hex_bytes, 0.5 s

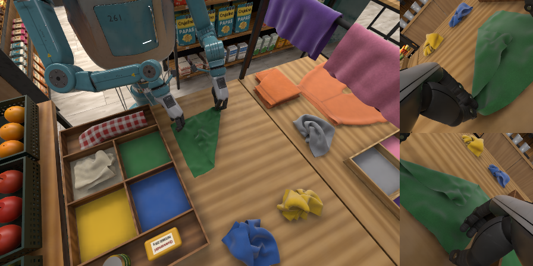R -73 598 424, 0 100 0, 60 0 -80, 34, tips 15 22 124, 21 71 125, 4 71 125. L 101 597 514, 0 100 0, -42 0 91, 0, tips 12 -40 124, 21 -48 125, 5 -49 124. Base. Camera 1379, 3 85 53, 100 -4 0

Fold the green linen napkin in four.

8418038987EA80E897A56800800800800800800800800800800800800800800800FFF800800800800800800800800800800800800
